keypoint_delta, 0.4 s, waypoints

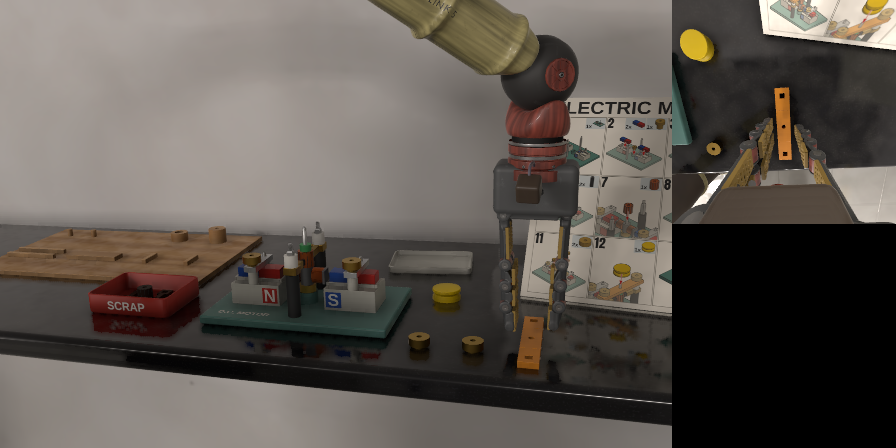R 218 332 813, -1 100 0, 95 1 -31, 35. Camera 376, -1 26 97, 100 5 0

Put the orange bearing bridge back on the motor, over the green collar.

R499522500501501500501500500
